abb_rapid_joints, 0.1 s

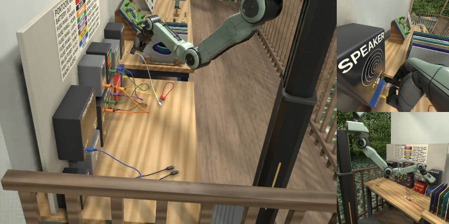R joints 34 37 70 -3 -71 54, 726 -399 197, 40 25 -88, 23 -96 -17, 0, tips 22 41 129, 24 67 132, 8 53 77, -14 51 68. Torso joints 694. Base. Camera 80 1264 964, 20 -82 -54, -96 -28 6
MoveAbsJ [33.9,37.0,70.1,-3.4,-70.9,54.0], vmax, fine, tool0;
g_MoveTo 0.1;
Set_thumb [22.2,40.8,129.2];
Set_index [24.4,66.7,132.1];
Set_middle [8.5,53.4,76.6];
Set_ring [-13.6,51.3,68.2];
Set_torso [693.5];
Set_base [0.0,0.0,0.0];

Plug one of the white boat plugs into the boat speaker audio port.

MoveAbsJ [33.1,39.6,66.5,-4.4,-71.7,53.1], vmax, fine, tool0;
g_MoveTo 0.0;
Set_thumb [23.1,46.0,127.1];
Set_index [25.9,60.2,128.4];
Set_middle [8.4,53.7,76.4];
Set_ring [-13.6,51.2,67.8];
Set_base [-0.1,0.0,0.0];
